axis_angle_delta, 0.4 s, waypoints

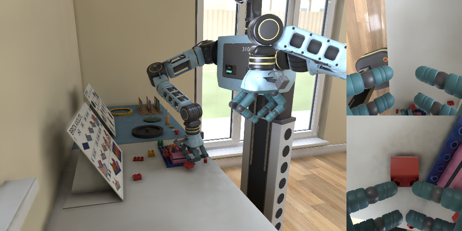R 310 -48 29, -8 0 -100, -1 -100 0, 14, tips 19 -14 109, 19 16 110, -19 9 106, -19 -10 106. L 422 340 318, 0 1 -100, 94 -34 0, 22, tips 19 19 109, 19 -19 109, -19 -19 109, -19 19 109. Base. Camera 941 733 511, -54 -80 -27, -83 56 -1

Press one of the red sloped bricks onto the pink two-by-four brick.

right position: 0.0 0.0 1.8; rotation: 0.31 0.69 0.66 0.3; gripper: 0.0; thumb: 0.0 0.4 -0.2; index: 0.0 -0.7 -0.4; middle: 0.0 0.0 0.0; ring: 0.0 0.0 0.0
left position: 0.0 -0.1 0.0; gripper: 2.1; thumb: 0.0 0.0 0.0; index: 0.0 0.0 0.0; middle: 0.0 0.0 0.0; ring: 0.0 0.0 0.0
base: 0.0 0.0 0.0
